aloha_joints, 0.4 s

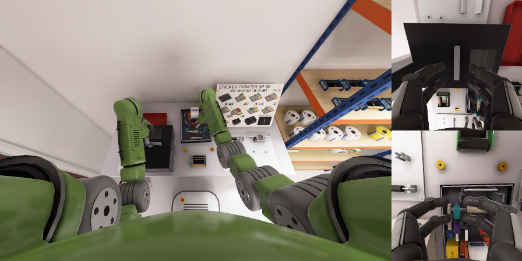R joints -16 23 18 58 126 145 46, 520 -58 92, -21 -1 -98, -6 100 0, 24, tips 19 -20 130, 18 19 130, -18 20 130, -18 -19 130. L joints 10 -38 82 69 119 149 -70, 413 254 188, 0 0 -100, 100 0 0, 46, tips 18 31 147, 18 -31 146, -18 -31 147, -18 31 146. Torso joints 845. Base. Head 0 60. Camera 100 1 824, 50 0 -87, 0 -100 0
[0.169, -0.661, 1.439, 1.197, 2.080, 2.599, -1.229, 0.36, 0.018, 0.031, 0.147, 0.018, -0.031, 0.146, -0.018, -0.031, 0.147, -0.018, 0.031, 0.146, -0.281, 0.402, 0.319, 1.016, 2.192, 2.524, 0.800, 0.19, 0.019, -0.020, 0.130, 0.018, 0.019, 0.130, -0.018, 0.020, 0.130, -0.018, -0.019, 0.130, 0.845, 0.000, 0.000, 0.000, 0.002, 1.048]

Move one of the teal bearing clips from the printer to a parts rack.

[0.169, -0.661, 1.439, 1.197, 2.080, 2.599, -1.229, 0.37, 0.018, 0.031, 0.147, 0.018, -0.032, 0.146, -0.018, -0.032, 0.146, -0.018, 0.031, 0.146, -0.283, 0.399, 0.299, 1.027, 2.212, 2.491, 0.830, 0.19, 0.019, -0.021, 0.130, 0.018, 0.020, 0.130, -0.018, 0.021, 0.130, -0.018, -0.020, 0.130, 0.845, 0.000, 0.000, 0.000, 0.001, 1.048]
